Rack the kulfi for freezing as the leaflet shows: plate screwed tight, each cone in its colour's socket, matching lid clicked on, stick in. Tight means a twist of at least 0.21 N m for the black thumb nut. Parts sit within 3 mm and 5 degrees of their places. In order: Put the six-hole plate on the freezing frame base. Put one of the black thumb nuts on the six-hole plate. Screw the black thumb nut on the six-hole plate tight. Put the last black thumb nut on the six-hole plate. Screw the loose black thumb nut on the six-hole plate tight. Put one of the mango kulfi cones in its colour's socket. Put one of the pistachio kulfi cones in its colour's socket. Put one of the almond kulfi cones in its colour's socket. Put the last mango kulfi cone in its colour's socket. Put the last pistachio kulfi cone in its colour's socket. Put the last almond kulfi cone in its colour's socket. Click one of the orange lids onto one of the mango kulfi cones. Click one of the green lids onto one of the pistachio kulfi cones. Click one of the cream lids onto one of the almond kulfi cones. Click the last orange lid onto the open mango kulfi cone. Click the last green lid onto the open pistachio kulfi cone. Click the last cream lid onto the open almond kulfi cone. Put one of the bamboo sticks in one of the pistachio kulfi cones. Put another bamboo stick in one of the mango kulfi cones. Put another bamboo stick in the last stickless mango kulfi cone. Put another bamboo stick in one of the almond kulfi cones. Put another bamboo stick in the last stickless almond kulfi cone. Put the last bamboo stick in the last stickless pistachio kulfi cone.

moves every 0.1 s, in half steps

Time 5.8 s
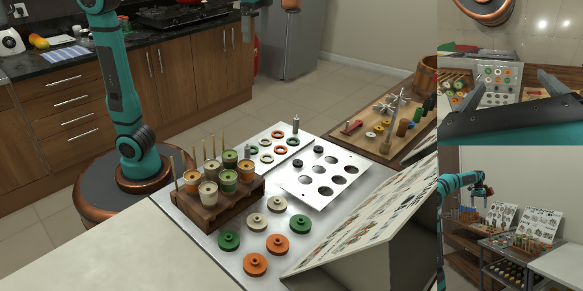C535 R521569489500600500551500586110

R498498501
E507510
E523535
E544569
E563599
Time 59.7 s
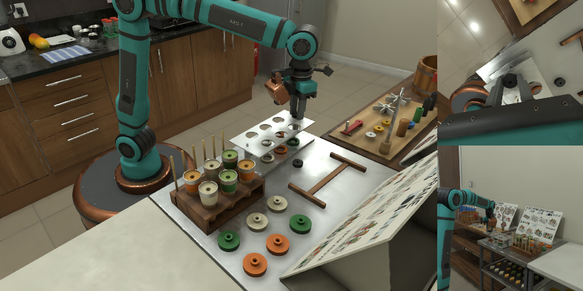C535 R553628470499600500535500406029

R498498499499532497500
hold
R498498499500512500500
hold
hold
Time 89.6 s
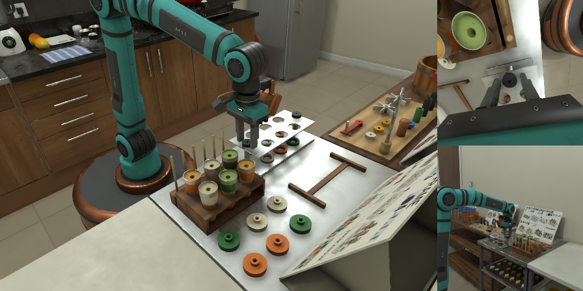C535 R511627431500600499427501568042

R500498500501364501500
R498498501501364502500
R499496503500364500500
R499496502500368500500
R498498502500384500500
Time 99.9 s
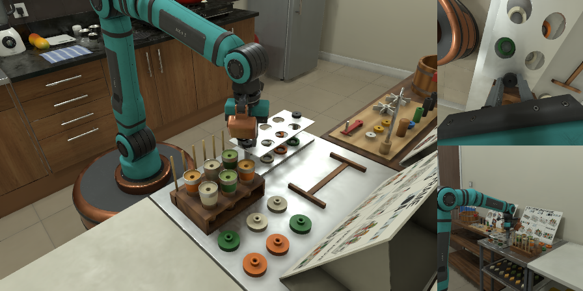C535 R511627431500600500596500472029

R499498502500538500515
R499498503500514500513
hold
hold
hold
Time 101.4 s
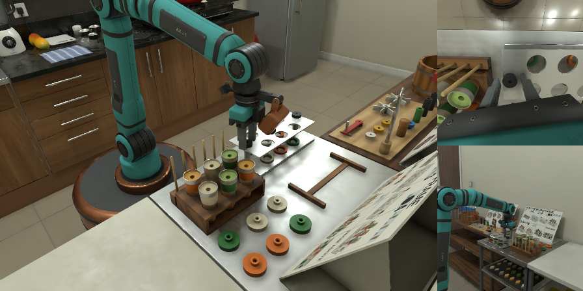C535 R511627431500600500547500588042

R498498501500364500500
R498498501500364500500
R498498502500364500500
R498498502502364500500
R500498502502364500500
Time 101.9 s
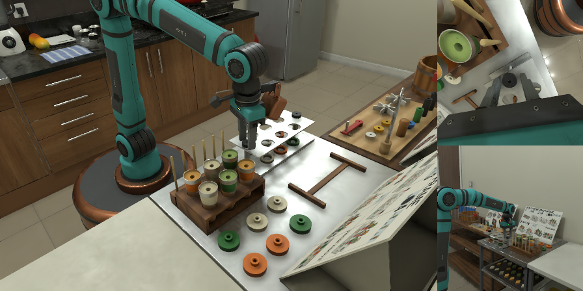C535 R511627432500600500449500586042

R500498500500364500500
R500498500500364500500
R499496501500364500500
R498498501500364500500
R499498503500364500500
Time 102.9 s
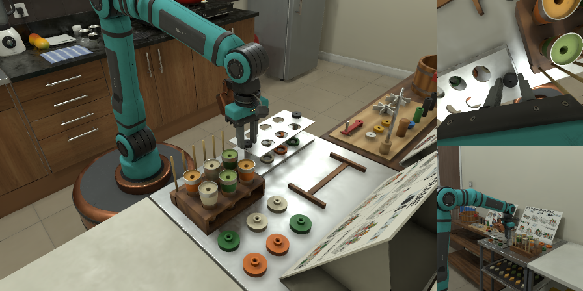C535 R511627431500600500417500444029

R499496502500498500467
hold
hold
R499496502500500500500
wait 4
R501496503
hold
hold
R501494503500518500500
R501494503500536500500
R501494503500558500500
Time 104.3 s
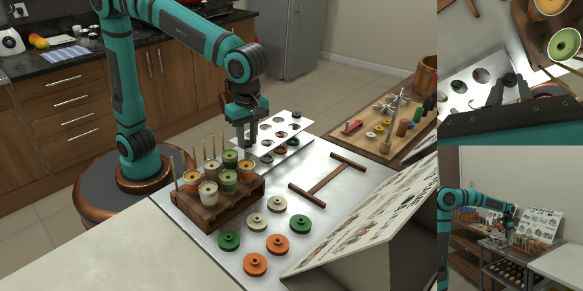C535 R511628431500600500411500454029

R501494503500574500500
R501494503500582500500
R499494502500586500500
R500494502500586500500
R500494502500586500500
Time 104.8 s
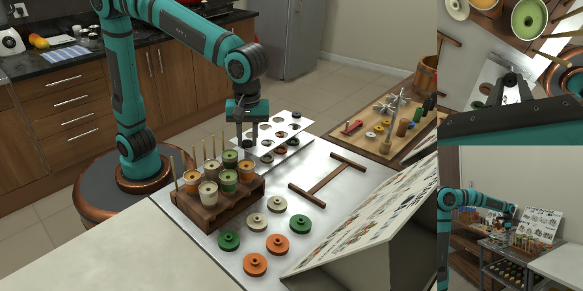C535 R511628431500600500401500514029

R500494502500586500500
R500494502500586500500
R499494503500586500500
R499494503500586500500
R499494503500586500500
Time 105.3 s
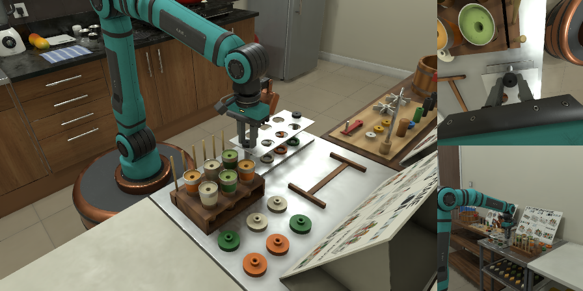C535 R511628431500600500430500571029

R500494503500586500500
R499494504500586500500
R498494503500584500500
R498494504500584500500
R499494504500586500500
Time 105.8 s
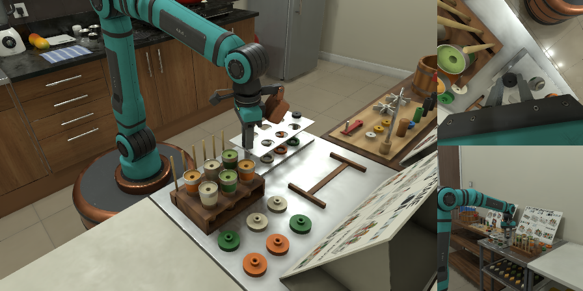C535 R511628431500600500486500599028

R499494504500586500500
R498494504500584500500
R498494504500566500500
R499494504500548500500
R499496504500536500500
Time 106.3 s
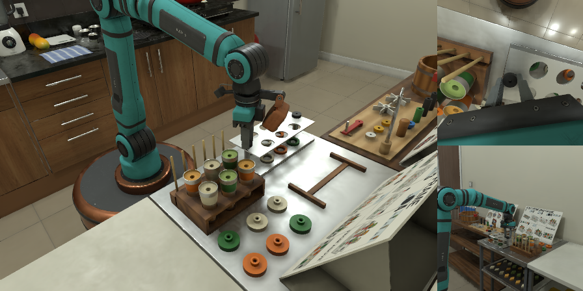C535 R511627431500600500536500593029

R499496504500532500500
R500496504500530500500
R498496505500530500500
R499498503500492500500
hold
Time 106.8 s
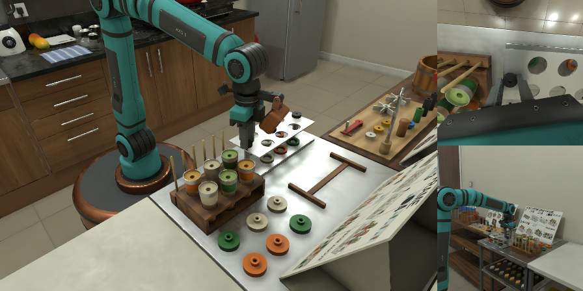C535 R511627431500600500548500588029

hold
hold
hold
R501498502500516500500
R501498502500534500500
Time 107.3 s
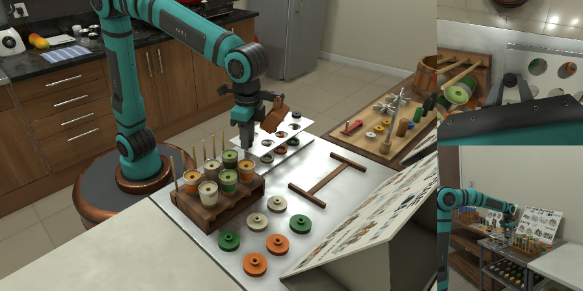C535 R511627431500600500548500588029

R501498502500550500500
R499498503500552500500
R498498504500538500500
hold
hold
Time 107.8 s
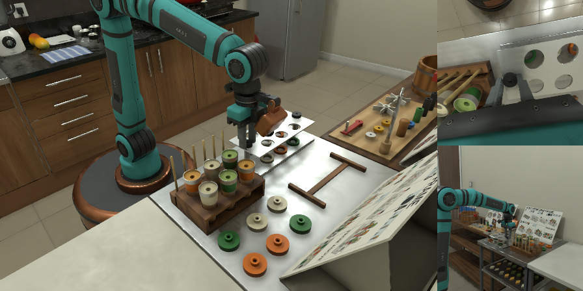C535 R511627431500600500570500572029

hold
hold
R500498503500510500500
R500498503500522500500
R500498503500530500500
R500498503501530499500
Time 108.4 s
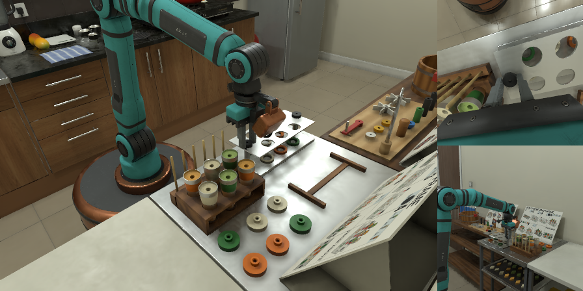C535 R511627431500600500578501562029

R500498503501522498500
hold
hold
hold
hold
R499498504500500500515
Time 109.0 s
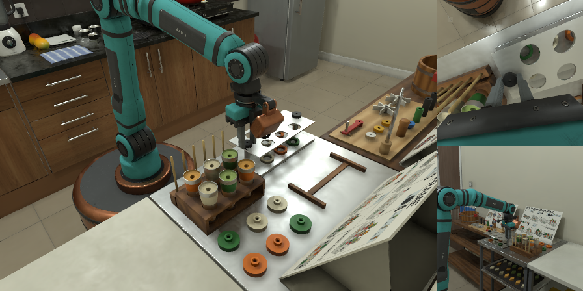C535 R511627431500600500582500557029

R499498504500500500513
hold
hold
R497492501
R498482499500498500500
R499468497500504500503
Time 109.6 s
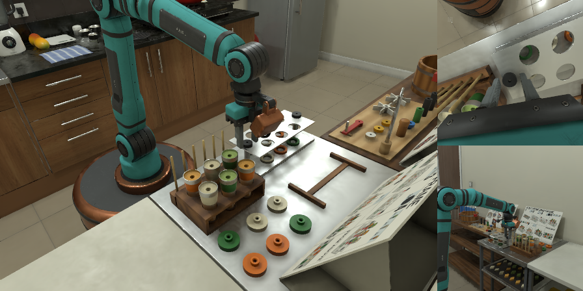C535 R512627431500600500582500557042

R498454492500514500500
R498446472500530500504
R495444442500546500500
R493450408500554500503
R492462385500552500500
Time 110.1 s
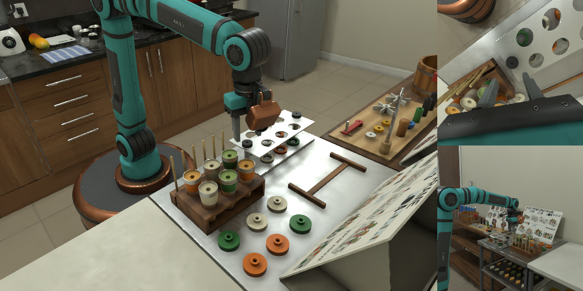C535 R511616422500600500593500536051

R489476378500548500503
R489488388500544500500
R492496414498540500500
R494502445498536500500
R497504472498528500500
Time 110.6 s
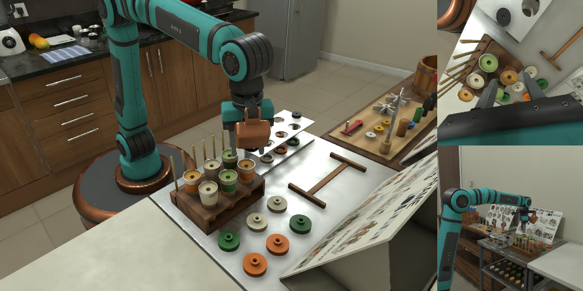C535 R510614400501600500600499504054

hold
R500500498500506500505
hold
R500498502500500500496
hold
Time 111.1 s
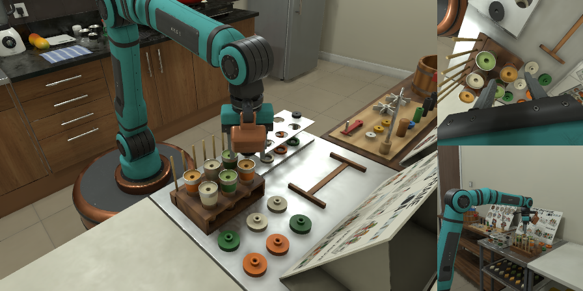C535 R509614399501600501600499496059

hold
hold
hold
R496506504498502500500
R496518504
R494532504498502502500
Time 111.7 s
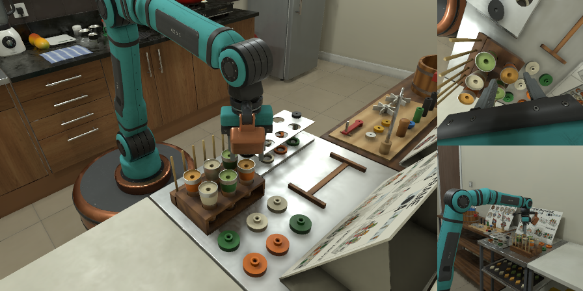C535 R509616399501600500600499496055

R496540502500502502500
R496540502
R498532502
R498518504
R498506502500500500460
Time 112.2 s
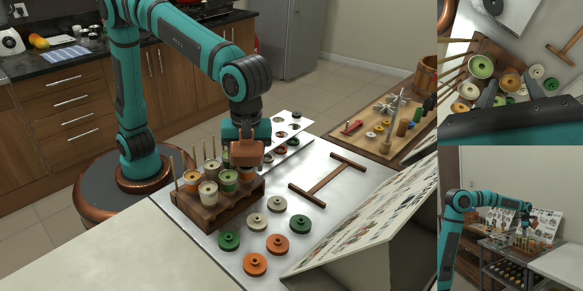C535 R509624399500600500600500495055

R500498502498500500460
R500498502498500500460
R500498502500500500490
R498496502500500500490
R498486502500500500490
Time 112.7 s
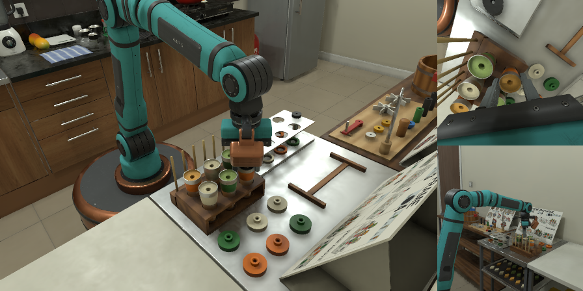C535 R509624399499600500600501495043

R498470502
R500444504
R500424504
R502416510
R507420522
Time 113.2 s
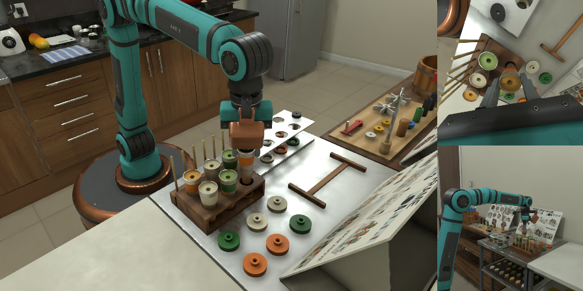C535 R509611400500600500600500495043

R521434551
R536450584
R548466612
R554480627
R557490633
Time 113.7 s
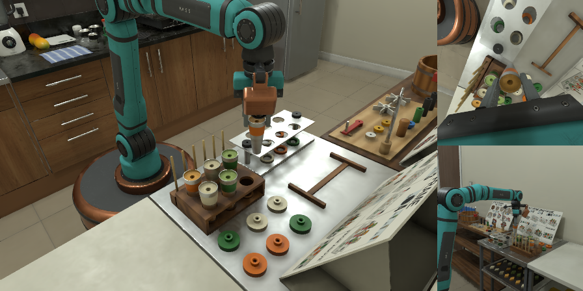C535 R518603419499600499600501495043

R557496635
R557498635
R557500635
R557498635
R557500631
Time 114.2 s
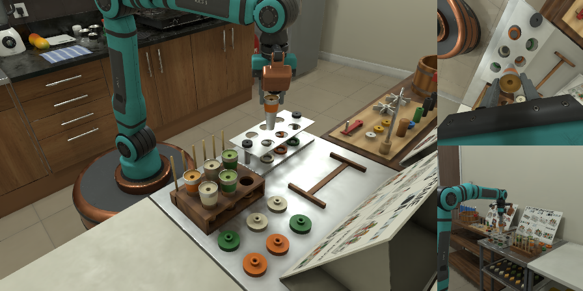C535 R530603448499600499600501495043

R552504622
R545506606
R532510579
R519512551
R509508526
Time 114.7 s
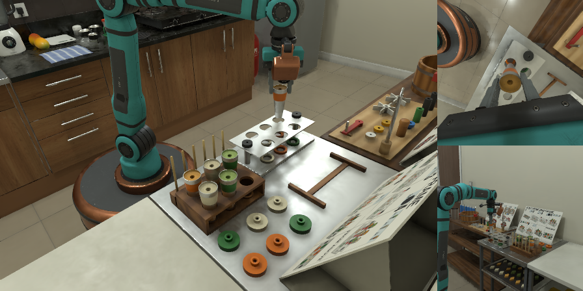C535 R538605467499600499600501495043

hold
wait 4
R496498500
R496500500
hold
R498498500
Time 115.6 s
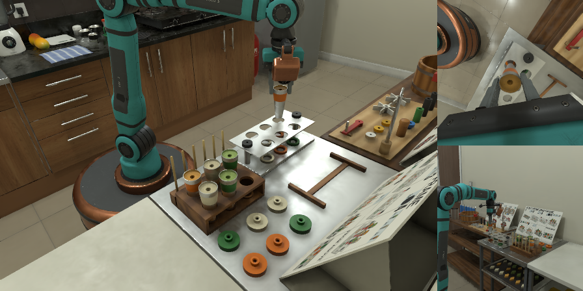C535 R538606467499600500600501495043

hold
hold
R498510500
R496524498
R496548498
R496564498
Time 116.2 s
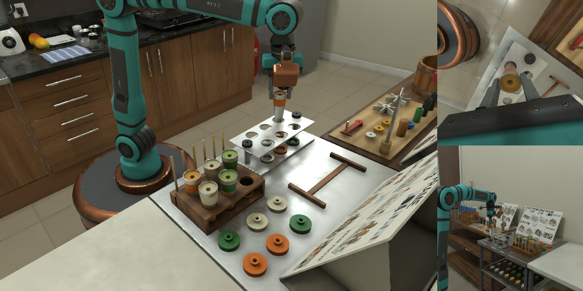C535 R538611467499600500600501495043

R498568500
R498558500
R498542502
R498530502
R498516500
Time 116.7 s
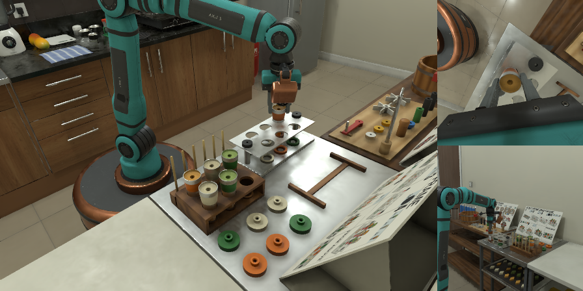C535 R538623467499600500600501495043

hold
hold
hold
R498500500500500500515
R498500500500500500511
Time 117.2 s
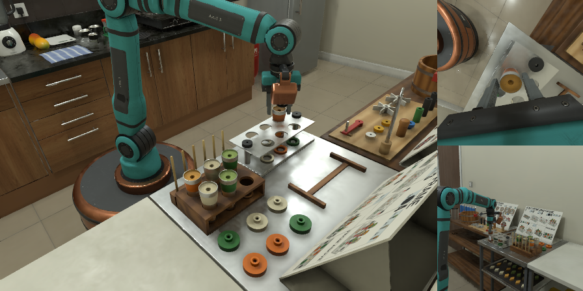C535 R538623467499600500600500495058

hold
hold
R498490502
R498478502
R498466496
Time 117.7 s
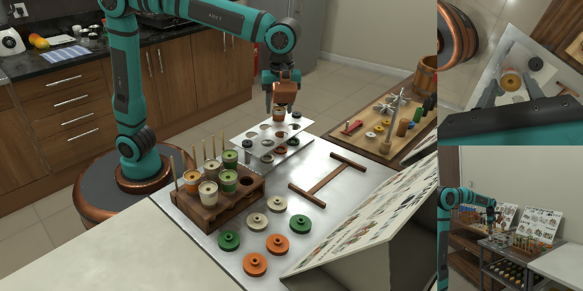C535 R538622467499600500600501495054

R497458488
R492458466
R485464439
R477474405500500500504
R474482381
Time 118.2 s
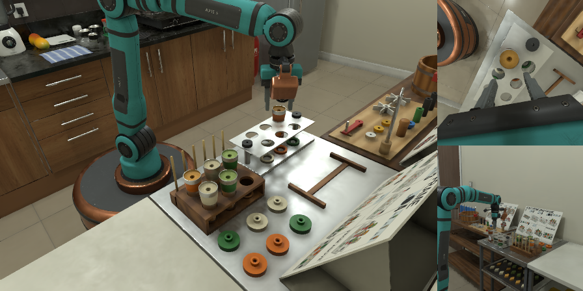C535 R536614455500600500600500495058

R464490368
R452492366500500500497
R434492373
R418492382
R401494395
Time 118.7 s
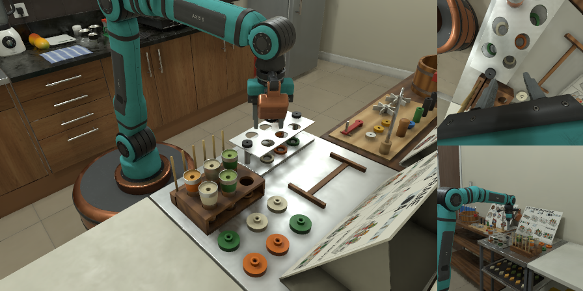C535 R523613427500600501600500495055

R387494407
R386496421
R393500435498500500504
R413504450
R440508467
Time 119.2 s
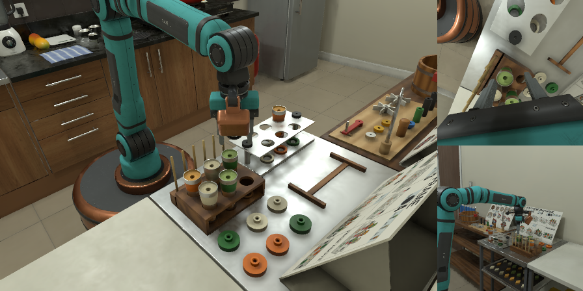C535 R502613412500600500600500495059

R465510482498500500497
hold
hold
hold
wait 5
R500496504
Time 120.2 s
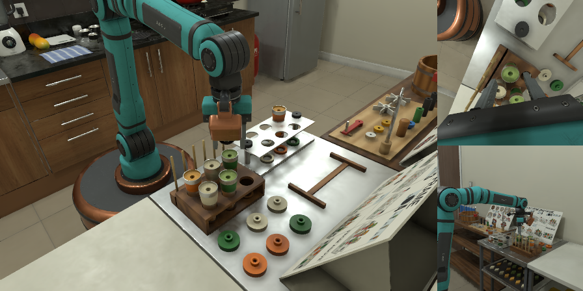C535 R499615410500600500600500495056

hold
hold
hold
R500508502
R500518502
R500532502
